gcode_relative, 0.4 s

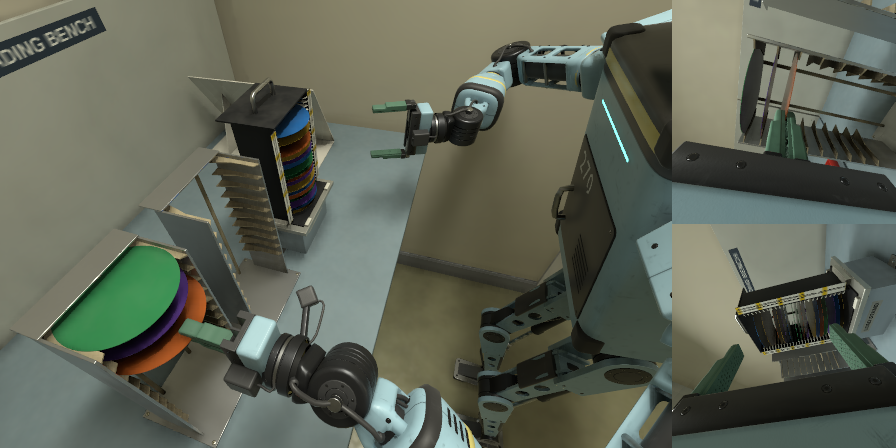R 505 -141 260, 93 37 0, 0 -1 -100, 110. L 617 420 289, 100 -1 0, 0 0 -100, 1. Base. Camera 361 543 694, 24 -64 -73, -95 -31 -4

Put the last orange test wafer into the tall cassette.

T2 G91 G1 X-53.8 Y-0.6 Z-1.0 A0.0 B0.0 C0.0 S0.0
